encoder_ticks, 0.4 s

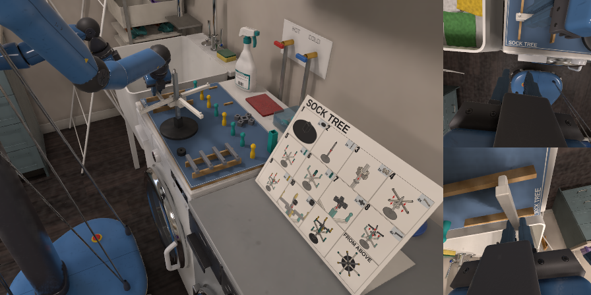R joints -38 24 60 26 -66 122, 470 205 919, 0 51 -86, -100 1 0, 11. L joints 0 -26 129 -2 -85 -6, 344 226 978, 31 4 -95, -9 -99 -7, 30. Torso joints 831. Base. Camera 174 -983 1570, 35 71 -62, 90 -44 0
1613,2323,2731,2345,1297,3436,11,2052,1756,3518,2023,1078,1977,30,831,0,0,2048

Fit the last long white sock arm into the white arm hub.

1613,2324,2717,2347,1308,3431,0,2089,1778,3506,2059,1032,2009,30,831,0,0,2048
